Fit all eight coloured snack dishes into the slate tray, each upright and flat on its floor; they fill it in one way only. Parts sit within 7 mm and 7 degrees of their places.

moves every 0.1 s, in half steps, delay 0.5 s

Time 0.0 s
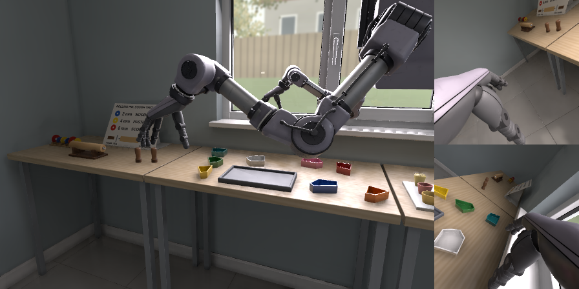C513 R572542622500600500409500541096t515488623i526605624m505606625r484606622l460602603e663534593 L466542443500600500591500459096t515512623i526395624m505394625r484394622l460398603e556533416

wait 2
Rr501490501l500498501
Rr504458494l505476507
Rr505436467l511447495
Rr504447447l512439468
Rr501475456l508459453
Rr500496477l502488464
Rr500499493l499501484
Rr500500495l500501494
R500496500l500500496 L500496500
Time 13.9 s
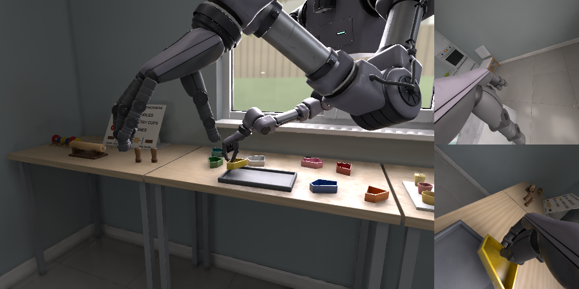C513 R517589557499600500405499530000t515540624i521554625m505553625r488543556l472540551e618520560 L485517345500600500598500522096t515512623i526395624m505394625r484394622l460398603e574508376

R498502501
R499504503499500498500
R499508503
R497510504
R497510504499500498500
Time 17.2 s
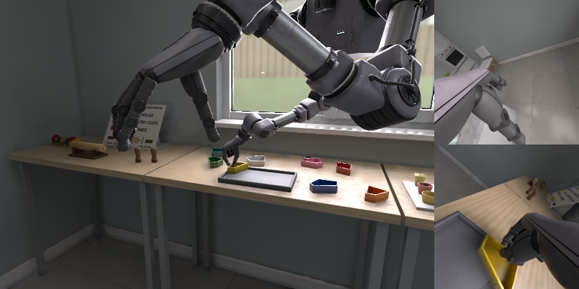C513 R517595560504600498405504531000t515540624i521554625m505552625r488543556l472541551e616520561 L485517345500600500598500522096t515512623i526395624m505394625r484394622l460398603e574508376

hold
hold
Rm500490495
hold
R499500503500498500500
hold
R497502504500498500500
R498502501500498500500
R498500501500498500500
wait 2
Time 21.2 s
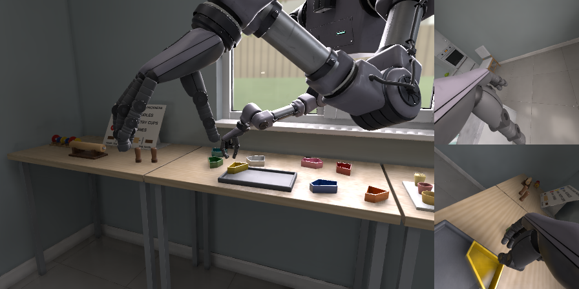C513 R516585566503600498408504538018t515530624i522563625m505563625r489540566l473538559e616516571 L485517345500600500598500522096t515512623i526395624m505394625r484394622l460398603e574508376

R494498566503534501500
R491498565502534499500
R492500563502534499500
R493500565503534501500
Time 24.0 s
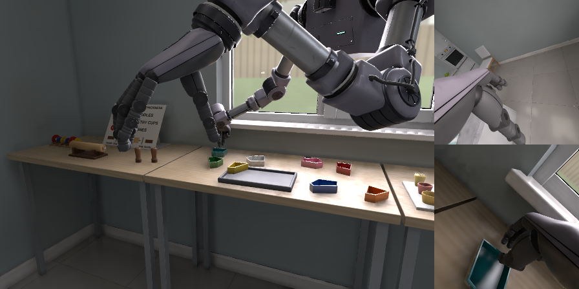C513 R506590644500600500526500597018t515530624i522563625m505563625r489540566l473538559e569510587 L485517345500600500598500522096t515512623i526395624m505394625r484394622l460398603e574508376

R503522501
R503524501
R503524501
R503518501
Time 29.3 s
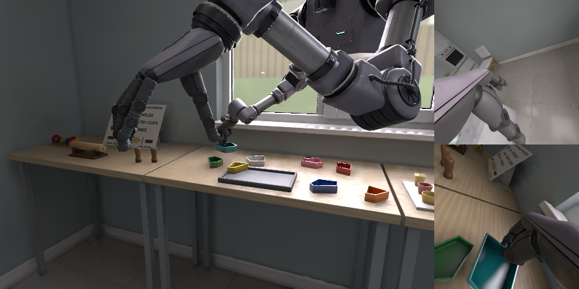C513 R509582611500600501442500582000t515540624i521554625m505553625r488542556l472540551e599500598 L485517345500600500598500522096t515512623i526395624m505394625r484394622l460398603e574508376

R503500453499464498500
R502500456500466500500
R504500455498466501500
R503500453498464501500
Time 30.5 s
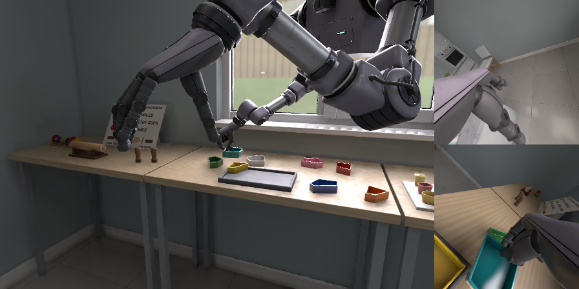C513 R512582581499600502401499515000t515540624i521554625m505553625r488543556l472540551e610503592 L485517345500600500598500522096t515512623i526395624m505394625r484394622l460398603e574508376

R503498453500464500500
R503498453500464500500
R502500456499466498500
R502500456499466498500
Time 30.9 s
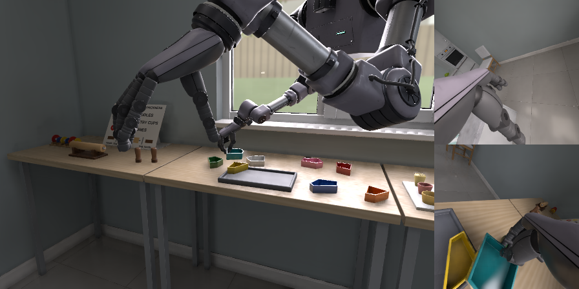C513 R513582571499600503401499489000t515540624i521554625m505553625r488543556l472540551e611505590 L485517345500600500598500522096t515512623i526395624m505394625r484394622l460398603e574508376

R502498456500464500500
R504498455500464500500
R505500454499464498500
R505500454499466498500
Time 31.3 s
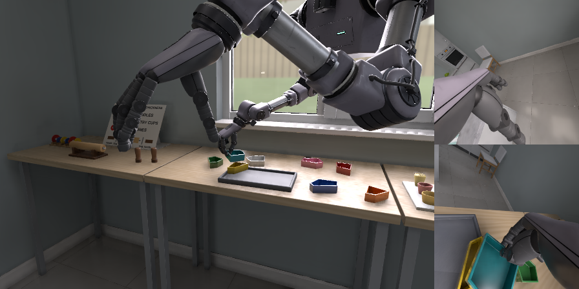C513 R513582562499600503406500467000t515540624i521554625m505553625r488543556l472540551e611507588 L485517345500600500598500522096t515512623i526395624m505394625r484394622l460398603e574508376

R504500455500466500500
R503500453500466500500
R502504456499466498500
R501508459499466498500
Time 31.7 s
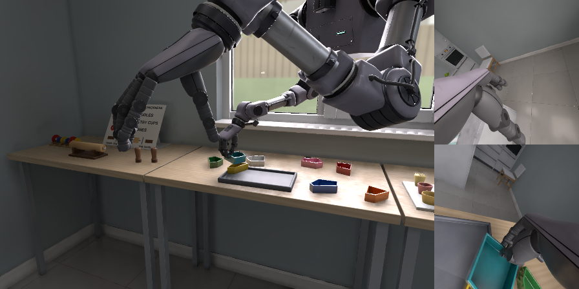C513 R514582551498600502419500441000t515540624i521554625m505553625r488543556l472540551e608511584 L485517345500600500598500522096t515512623i526395624m505394625r484394622l460398603e574508376

R503510458500466500500
R504510455500466500500
R503510458499470498500
R503510462499472498500
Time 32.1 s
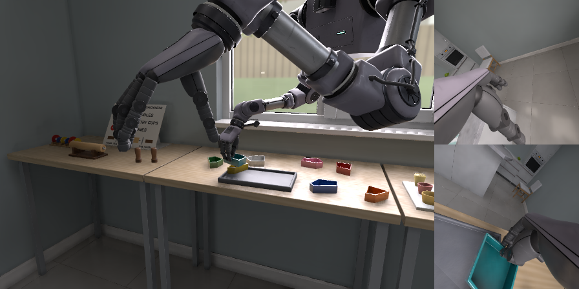C513 R515582542497600502434500425000t515540624i521554625m505553625r488543556l472540551e607515579 L485517345500600500598500522096t515512623i526395624m505394625r484394622l460398603e574508376

R502508474500480500500
R502504483500488500500
R501502493
hold
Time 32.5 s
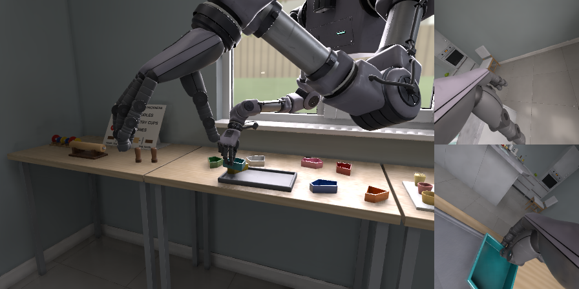C513 R516585533497600501455500411000t515540624i521554625m505553625r488543556l472540551e603521571 L485517345500600500598500522096t515512623i526395624m505394625r484394622l460398603e574508376

hold
hold
R497500499503500496500
R496504497507500492500
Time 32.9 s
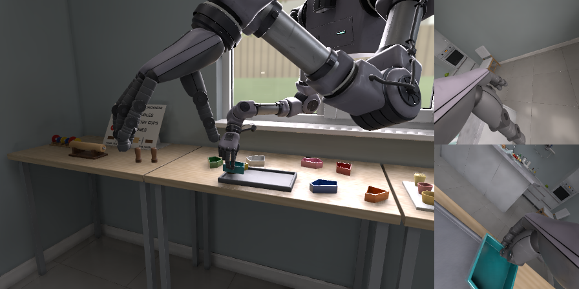C513 R516586527497600501470500405000t515540624i521554625m505553625r488543556l472540551e600524564 L485517345500600500598500522096t515512623i526395624m505394625r484394622l460398603e574508376

R496506497509500491500
R499506498
R500504500
R501506502
R500508500
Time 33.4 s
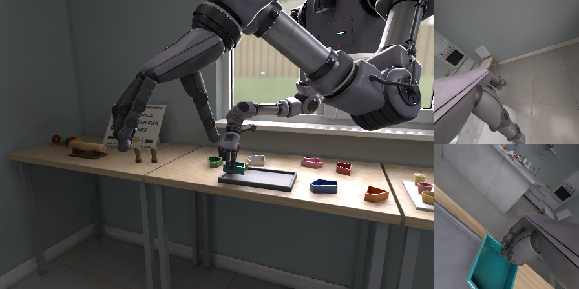C513 R516587527498600501469500405000t515540624i521554625m505553625r488543556l472540551e600525563 L485517345500600500598500522096t515512623i526395624m505394625r484394622l460398603e574508376

R500510500
R500510500
R500510500
R500510500
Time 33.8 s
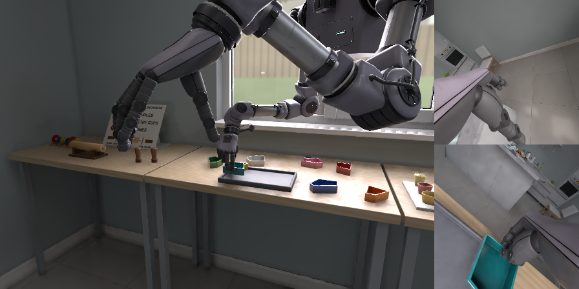C513 R516588527502600505470505405000t515540624i521554625m505553625r488543556l472540551e598526559 L485517345500600500598500522096t515512623i526395624m505394625r484394622l460398603e574508376

R500510500
R500508500
R500508500i499485493m500490495
R500508500
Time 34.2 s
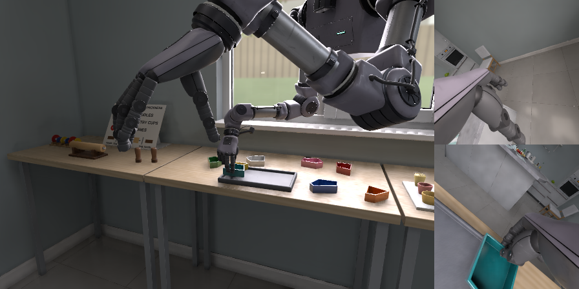C513 R516590527502600505470505405000t515540624i521554625m505553625r488543556l472540551e598527559 L485517345500600500598500522096t515512623i526395624m505394625r484394622l460398603e574508376

R500508500
R500506500
hold
R499500498
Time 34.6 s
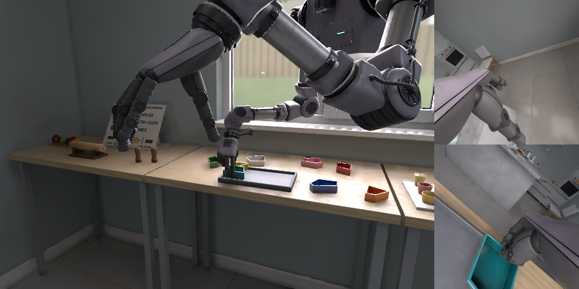C513 R516592527502600505470505405000t515540624i521554625m505553625r488543556l472540551e597527558 L485517345500600500598500522096t515512623i526395624m505394625r484394622l460398603e574508376

hold
R500500500
hold
hold
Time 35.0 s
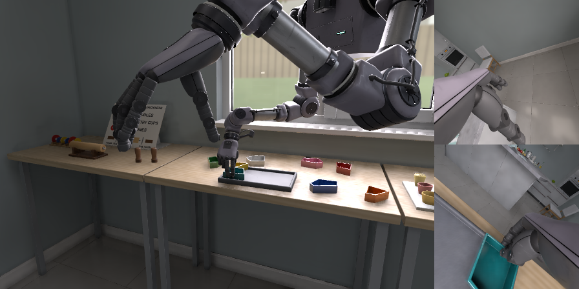C513 R516594527502600505470505405000t515540624i521554625m505553625r488543556l472540551e597527557 L485517345500600500598500522096t515512623i526395624m505394625r484394622l460398603e574508376

hold
hold
R496500502
hold
R494502501502502499500
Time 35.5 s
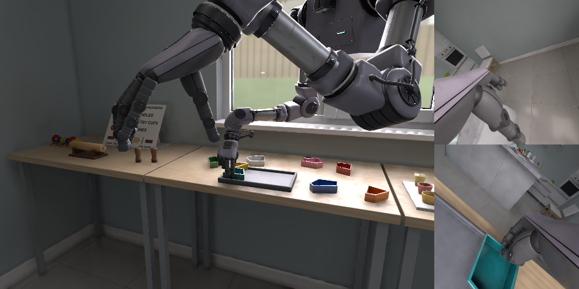C513 R516594526502600505470505405000t515540624i521554625m505553625r488543556l472540551e597527557 L485517345500600500598500522096t515512623i526395624m505394625r484394622l460398603e574508376

R494502501
R494502501
R495500503
R496500502
R496500502
hold
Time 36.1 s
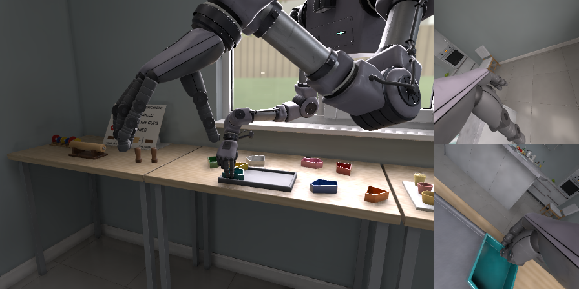C513 R515595527503600505469506405000t515540624i521554625m505553625r488543556l472540551e597527557 L485517345500600500598500522096t515512623i526395624m505394625r484394622l460398603e574508376

R498500501
hold
hold
Rt502514495i499492497m500495498
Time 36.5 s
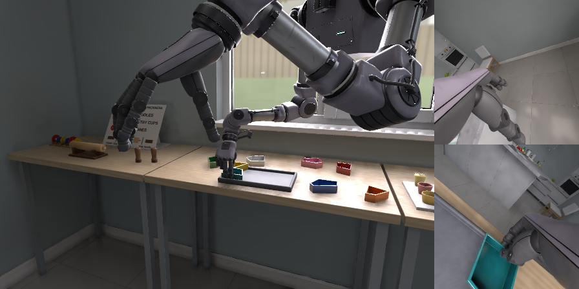C513 R514595527503600505469506405000t515540624i521554625m505553625r488543556l472540551e595528557 L485517345500600500598500522096t515512623i526395624m505394625r484394622l460398603e574508376

Rt500501500i500499500m500499500
Rt500499500i500501500m500501500
hold
Rt500500499i500501499m500501499
Ri500501500m500501500
Rt500496500i501505500m500506500
Rt500493500i501507500m500508500r500498505l500498504
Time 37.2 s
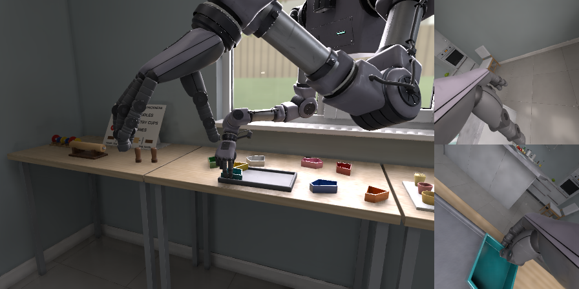C513 R514595527502600505469506405000t515538624i521554626m505553625r488543556l472540551e595528557 L485517345500600500598500522096t515512623i526395624m505394625r484394622l460398603e574508376

Ri500505500m500506500r500497506l500499504
Rt500497500r500498507l500499504
Rr500499505l500499505
Rr500500504
hold
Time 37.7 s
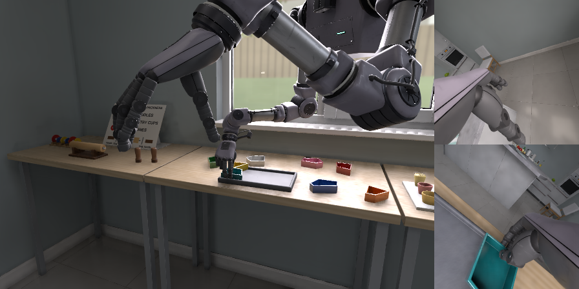C513 R514595527503600506469506405009t515534624i522559625m505559625r488542557l472540552e595528557 L485517345500600500598500522096t515512623i526395624m505394625r484394622l460398603e574508376

Rl500499502
Rr500500501
R500496500t500499500i500502500m500502500
R500490500
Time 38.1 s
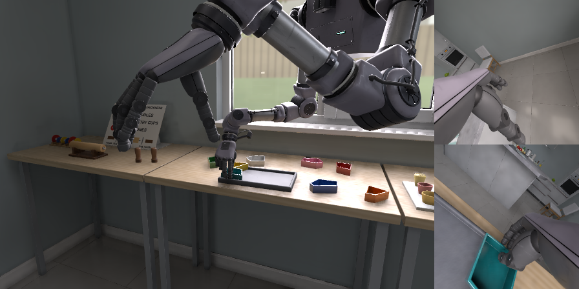C513 R514595527503600506469506405015t515531624i522562625m505562625r489540564l473538557e595528557 L485517345500600500598500522096t515512623i526395624m505394625r484394622l460398603e574508376

R500480500500502500500
R500470500
R500466509500508500500
R495462521500518500500
R493466533500526500500
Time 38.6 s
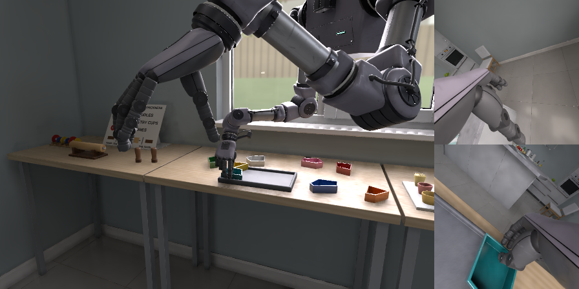C513 R514595527503600506469506405016t515531624i522562625m505562625r489540566l473537560e595528557 L485517345500600500598500522096t515512623i526395624m505394625r484394622l460398603e574508376

R489476540500532500500
R487484540498534501500
R489488540498534501500
R490492541498536501500
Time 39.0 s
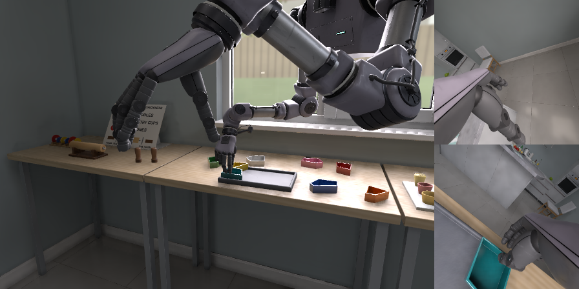C513 R513587529503600505462506408018t515530624i522564625m505564625r489540566l473537560e597526562 L485517345500600500598500522096t515512623i526395624m505394625r484394622l460398603e574508376

R489496540498536501500
R487496540500536500500
R487496540501536502500
R487498540501536502500
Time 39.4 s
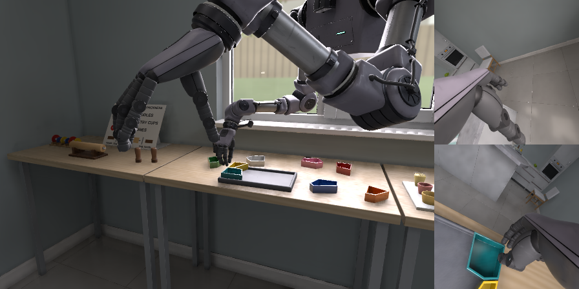C513 R511583537504600504441505419018t515530624i522564625m505564625r489540566l473537560e600521572 L485517345500600500598500522096t515512623i526395624m505394625r484394622l460398603e574508376

R489500540501534502500
R489502540501534502500
R490502541501534502500
R490500541501534502500
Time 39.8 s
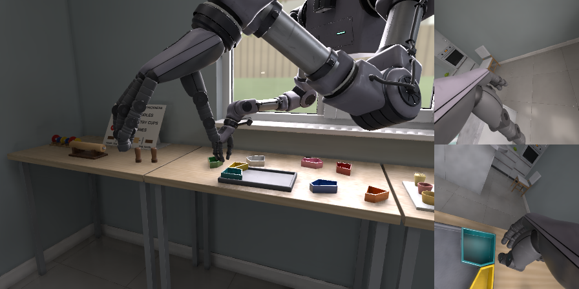C513 R509582545505600502424505435018t515530624i522564625m505564625r489540566l473537560e601518577 L485517345500600500598500522096t515512623i526395624m505394625r484394622l460398603e574508376

R488500542501534502500
R490500541501536502500
R490500541501536502500
R490500541501536502500
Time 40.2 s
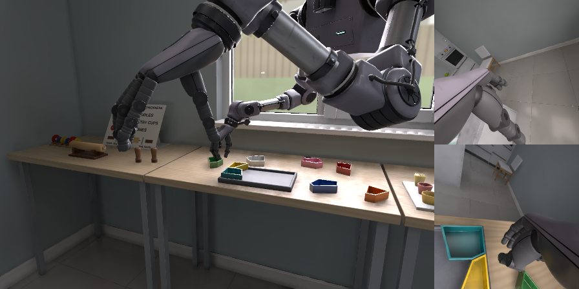C513 R506582553504600501410504457018t515530624i522564625m505564625r489540566l473537560e603515580 L485517345500600500598500522096t515512623i526395624m505394625r484394622l460398603e574508376

R487498540501536502500
R488500538501534502500
R488500538501534502500
R488500538500536500500
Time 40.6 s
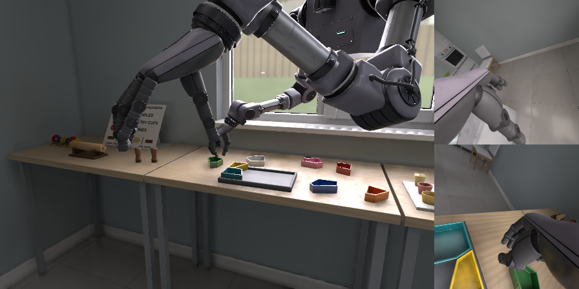C513 R504582562503600500402503481018t515530624i522564625m505564625r489540566l473537560e603513583 L485517345500600500598500522096t515512623i526395624m505394625r484394622l460398603e574508376

R487500540500536500500
R487502540503536501500
R490504541503534501500
R490504541501534502500
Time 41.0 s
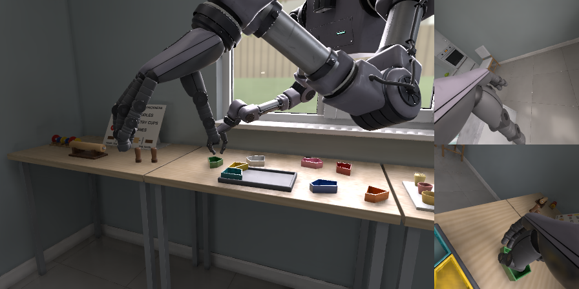C513 R501582572502600499400502510018t515530624i522564625m505564625r489540566l473537560e602513584 L485517345500600500598500522096t515512623i526395624m505394625r484394622l460398603e574508376

R488504542501534502500
R487508540503536501500
R488514538503536501500
R490518537502534499500
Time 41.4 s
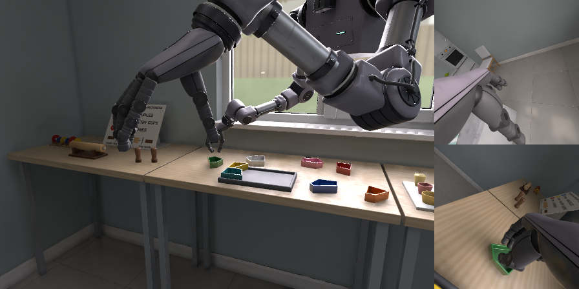C513 R499582579502600499406502533018t515530624i522564625m505564625r489540566l473537560e600513584 L485517345500600500598500522096t515512623i526395624m505394625r484394622l460398603e574508376

R488522538502534499500
R485522537503534501500
R490522532501530502500
R495518525501522502500
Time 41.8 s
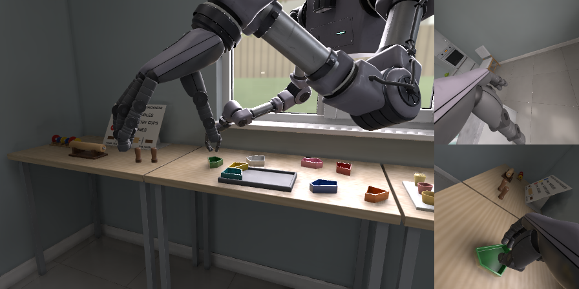C513 R496584588501600499417501556018t515530624i522564625m505564625r489540566l473537560e597514583 L485517345500600500598500522096t515512623i526395624m505394625r484394622l460398603e574508376

R497514520502516499500
R497508508502508499500
R499502503500504500500
hold
